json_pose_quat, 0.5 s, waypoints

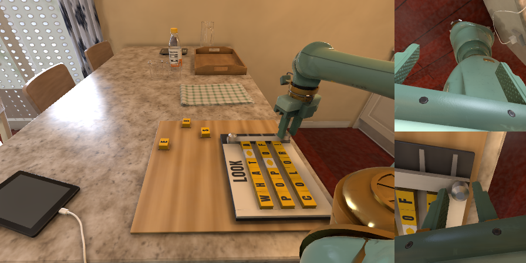R 293 -585 62, 1 1 -100, -39 -92 -1, 35. L 320 189 315, 0 0 -100, 0 -100 0, 110. Base. Head -45 36. Camera 154 -62 406, 57 -57 -59, -71 -71 0
{"right": {"position": [0.293, -0.585, 0.062], "rotation": [0.004, -0.980, 0.199, -0.006], "gripper": 0.035}, "left": {"position": [0.320, 0.189, 0.315], "rotation": [0.001, -1.000, 0.000, 0.001], "gripper": 0.110}, "base": [0.000, 0.000, 0.000], "head": [-0.785, 0.628]}

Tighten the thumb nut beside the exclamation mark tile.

{"right": {"position": [0.294, -0.585, 0.062], "rotation": [0.003, -0.992, 0.130, -0.003], "gripper": 0.020}}
